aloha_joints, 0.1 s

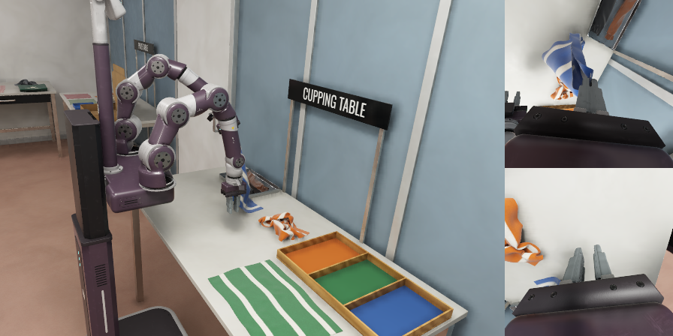R joints -2 23 38 104 -1 15 -88, 382 -180 140, 0 0 -100, -100 0 0, 21. L joints -26 6 32 89 -27 33 -29, 506 34 361, 46 5 -88, 86 23 46, 3. Torso joints 804. Base. Camera -340 -1425 885, 51 78 -36, 85 -52 6
[-0.454, 0.099, 0.552, 1.551, -0.479, 0.570, -0.512, 0.03, -0.030, 0.407, 0.672, 1.807, -0.012, 0.257, -1.529, 0.23, 0.804, 0.000, 0.000, 0.000]

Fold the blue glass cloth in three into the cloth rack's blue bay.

[-0.442, 0.027, 0.516, 1.594, -0.475, 0.573, -0.649, 0.03, -0.030, 0.408, 0.672, 1.806, -0.014, 0.257, -1.527, 0.23, 0.804, 0.000, 0.000, 0.000]
